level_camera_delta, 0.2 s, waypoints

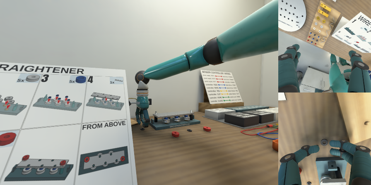R 18 181 454, 1 100 1, -30 0 95, 24, tips 0 -21 129, 12 19 130, -12 20 130. L -464 -176 8, 0 100 0, 75 0 66, 126, tips 0 75 145, 12 -74 147, -12 -74 147. Base. Head -41 2. Camera 201, 0 4 100, 100 0 0

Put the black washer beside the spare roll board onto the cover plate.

R500502500500500500501t500500500i500500500m500500500 B500500500 E501500
